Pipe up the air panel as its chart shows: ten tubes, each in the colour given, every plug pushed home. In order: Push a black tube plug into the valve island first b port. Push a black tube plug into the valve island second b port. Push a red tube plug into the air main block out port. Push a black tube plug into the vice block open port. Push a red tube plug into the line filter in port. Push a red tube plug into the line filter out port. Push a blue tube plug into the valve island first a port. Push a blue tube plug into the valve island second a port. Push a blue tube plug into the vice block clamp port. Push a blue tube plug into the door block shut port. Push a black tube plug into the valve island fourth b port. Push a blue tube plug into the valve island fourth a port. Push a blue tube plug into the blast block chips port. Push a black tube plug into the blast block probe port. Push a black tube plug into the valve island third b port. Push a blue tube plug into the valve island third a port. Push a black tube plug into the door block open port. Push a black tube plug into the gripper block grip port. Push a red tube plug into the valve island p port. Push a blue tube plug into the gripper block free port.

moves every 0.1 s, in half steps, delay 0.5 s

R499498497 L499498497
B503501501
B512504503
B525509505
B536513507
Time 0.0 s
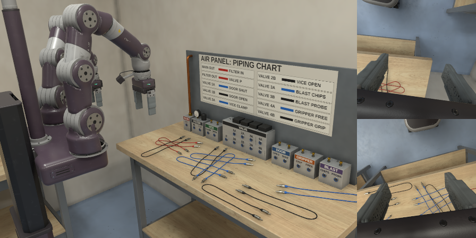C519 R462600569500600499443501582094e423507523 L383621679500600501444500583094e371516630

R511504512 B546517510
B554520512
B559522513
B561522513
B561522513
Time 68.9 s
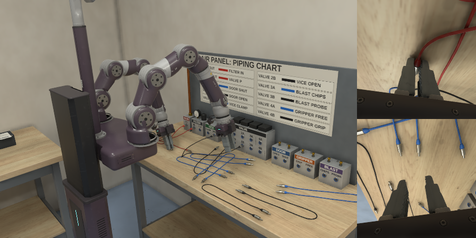C519 R551664603520597484562500579032e502551595 L478694685522593472579499562011e445576685

hold
L499474502500498500490
L504446506500490500500
L514424515500472500500
L526416525500454500500
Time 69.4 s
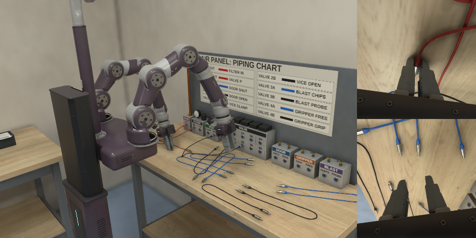C519 R551664603520597484562500579032e502551595 L478695685519596477579499561012e446575683

L535420534499442502500
L542432541499436502500
L547448549500432500500
L551462556501432498500
L554480561501430498500
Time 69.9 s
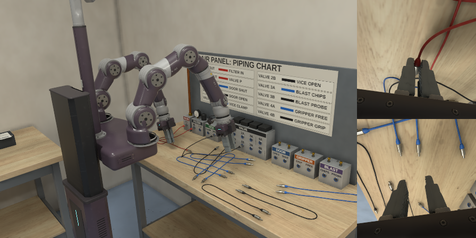C519 R551664603520597484562500579032e502551595 L480683688522596480569499572011e444567682

L558492563501428498500
L559506565503426499500
L557518565503428499500
L554534561501432498500
L549548556501438498500
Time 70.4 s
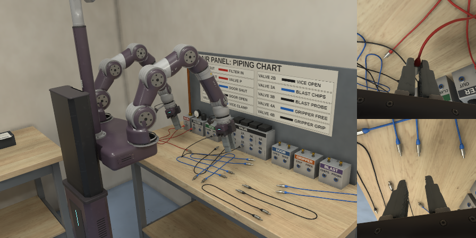C519 R551664603520597484562500579032e502551595 L492669700529596495517500599011e443557680

L542556547503452499500
L534554538503466499500
L527546528503482499500
L518532516
L508518507
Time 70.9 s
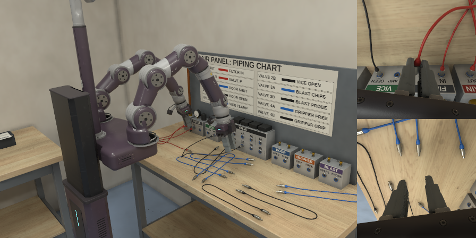C519 R551664603520597484562500579032e502551595 L507674717526596513454501589011e452566683

hold
hold
hold
L480488491
L461480485498500499500
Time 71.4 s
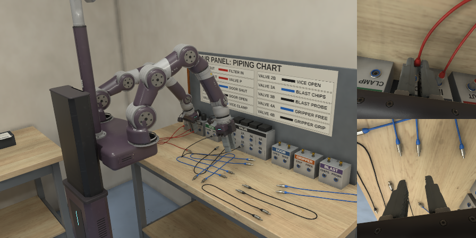C519 R551664603520597484562500579032e502551595 L515686725523596519437500578011e459583686

L445478495
L433484512
L414490533
L400494550
L394498556
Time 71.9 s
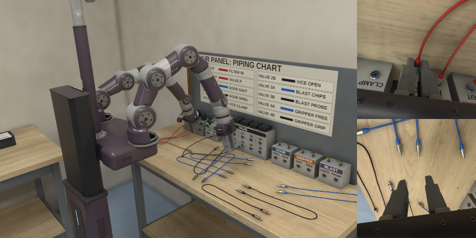C519 R551665603519597484562500579032e502551595 L513685724523595519437500578011e458582686

L396504555
L406514550
L418526541
L435536532
L451544522
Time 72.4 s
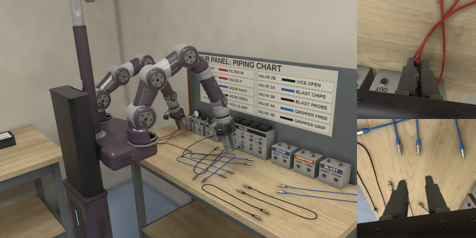C519 R551665603519597484562500579032e502551595 L492682731524595518437501578011e449572692

L471542512
L489534503
L496518499500498500500
hold
hold
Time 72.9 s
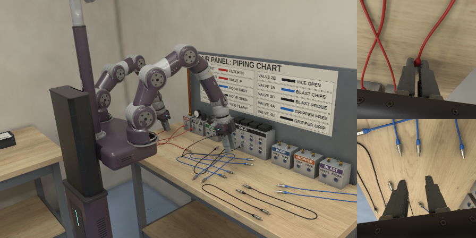C519 R550664603520597484562500579032e502551595 L471689743523596518437501578011e437574702

hold
L498500499500500500510
L498500499500500500507
hold
hold
L497500497
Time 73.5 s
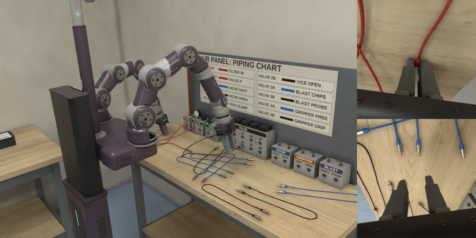C519 R551664603520597484562500579032e502551595 L469694744523596518437500577011e435580704

L496500494
L494502494
L496502494499500502500
L495502496
L497502497500500500500
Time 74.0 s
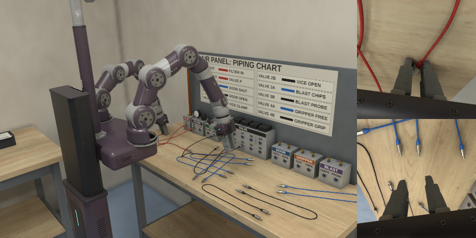C519 R551664603520597484562500579032e502551595 L469695744523596518436501577018e435580704

hold
hold
hold
L497502497500500500481
L497500497
